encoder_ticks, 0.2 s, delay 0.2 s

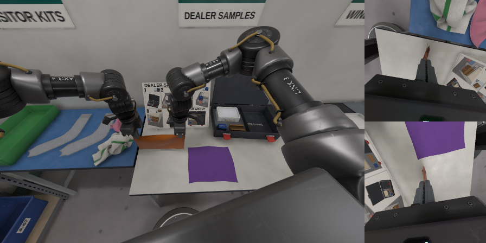R joints 104 16 -111 111 -69 6 110, 469 -118 167, 0 0 -100, -96 29 0, 2. L joints 103 9 -114 94 -68 12 67, 528 88 165, 0 0 -100, 96 -29 0, 2. Torso joints 770. Base. Head -17 48. Camera 125 -23 664, 64 -20 -75, -29 -96 0
3226,2233,780,3311,1264,2113,3303,2,3223,2154,751,3113,1278,2181,2811,2,770,0,0,2048,1853,2596

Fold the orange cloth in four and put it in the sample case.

3199,2221,778,3342,1268,2073,3344,0,3201,2172,750,3165,1286,2138,2842,1,770,0,0,2048,1855,2596
